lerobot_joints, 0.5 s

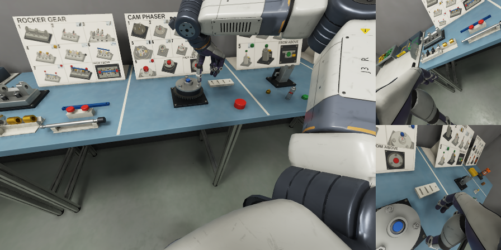R joints 134 48 -127 99 85 -103 118, 540 -376 115, 0 1 -100, 17 -99 -1, 62, tips 15 9 125, 24 85 126, 6 86 125, -10 40 66, -21 39 60. L joints 89 92 -50 123 92 -91 32, 399 400 164, 0 0 -100, -100 0 0, 96, tips 15 12 123, 21 -106 124, 4 -106 125, -13 -107 122, -28 -104 102. Torso joints 491. Base. Head -31 46. Camera 119 -41 384, 60 -35 -72, -51 -86 0
{"right_j1.pos": 134.2, "right_j2.pos": 48.1, "right_j3.pos": -127.1, "right_j4.pos": 98.5, "right_j5.pos": 85.2, "right_j6.pos": -102.9, "right_j7.pos": 117.7, "right_grip.pos": 64, "right_thumb_x.pos": 15.2, "right_thumb_y.pos": 8.9, "right_thumb_z.pos": 124.9, "right_index_x.pos": 23.7, "right_index_y.pos": 85.4, "right_index_z.pos": 125.6, "right_middle_x.pos": 5.9, "right_middle_y.pos": 85.5, "right_middle_z.pos": 125.4, "right_ring_x.pos": -9.7, "right_ring_y.pos": 40.1, "right_ring_z.pos": 65.8, "right_little_x.pos": -21.3, "right_little_y.pos": 38.9, "right_little_z.pos": 59.7, "left_j1.pos": 88.5, "left_j2.pos": 92.3, "left_j3.pos": -49.7, "left_j4.pos": 123.2, "left_j5.pos": 92.3, "left_j6.pos": -90.8, "left_j7.pos": 31.6, "left_grip.pos": 100, "left_thumb_x.pos": 15.1, "left_thumb_y.pos": 12.0, "left_thumb_z.pos": 123.1, "left_index_x.pos": 21.1, "left_index_y.pos": -105.7, "left_index_z.pos": 124.2, "left_middle_x.pos": 4.0, "left_middle_y.pos": -106.2, "left_middle_z.pos": 125.3, "left_ring_x.pos": -12.5, "left_ring_y.pos": -106.9, "left_ring_z.pos": 121.5, "left_little_x.pos": -28.1, "left_little_y.pos": -104.4, "left_little_z.pos": 102.2, "t1.pos": 491.3, "forward.pos": 0.0, "left.pos": 0.0, "turn_left.pos": 0.0, "pan.pos": -30.5, "tilt.pos": 45.9}

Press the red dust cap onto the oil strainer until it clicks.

{"right_j1.pos": 144.3, "right_j2.pos": 68.2, "right_j3.pos": -129.8, "right_j4.pos": 112.7, "right_j5.pos": 77.1, "right_j6.pos": -110.2, "right_j7.pos": 111.3, "right_grip.pos": 59, "right_thumb_x.pos": 15.2, "right_thumb_y.pos": 11.2, "right_thumb_z.pos": 124.9, "right_index_x.pos": 23.7, "right_index_y.pos": 83.6, "right_index_z.pos": 125.1, "right_middle_x.pos": 6.4, "right_middle_y.pos": 84.1, "right_middle_z.pos": 125.5, "right_ring_x.pos": -9.8, "right_ring_y.pos": 40.0, "right_ring_z.pos": 65.8, "right_little_x.pos": -21.0, "right_little_y.pos": 39.0, "right_little_z.pos": 59.2, "left_j1.pos": 88.5, "left_j2.pos": 92.2, "left_j3.pos": -49.6, "left_j4.pos": 123.2, "left_j5.pos": 92.2, "left_j6.pos": -90.9, "left_j7.pos": 31.6, "left_grip.pos": 100, "left_thumb_x.pos": 15.1, "left_thumb_y.pos": 12.0, "left_thumb_z.pos": 123.1, "left_index_x.pos": 21.1, "left_index_y.pos": -105.7, "left_index_z.pos": 124.2, "left_middle_x.pos": 4.0, "left_middle_y.pos": -106.2, "left_middle_z.pos": 125.3, "left_ring_x.pos": -12.5, "left_ring_y.pos": -106.9, "left_ring_z.pos": 121.5, "left_little_x.pos": -28.1, "left_little_y.pos": -104.4, "left_little_z.pos": 102.2, "t1.pos": 491.3, "forward.pos": 0.0, "left.pos": 0.0, "turn_left.pos": 0.0, "pan.pos": -30.5, "tilt.pos": 45.9}
